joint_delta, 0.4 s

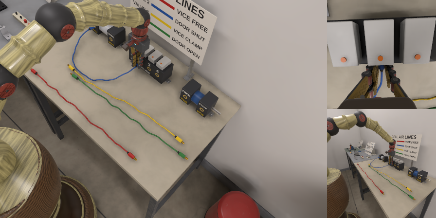R joints 24 46 17 61 0 57 1, 709 -299 58, -2 1 -100, -42 -91 0, 15. Torso joints 248. Base. Camera -144 -573 1115, 52 6 -85, 28 -95 10

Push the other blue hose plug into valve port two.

R500498502502500490499485 B500500500
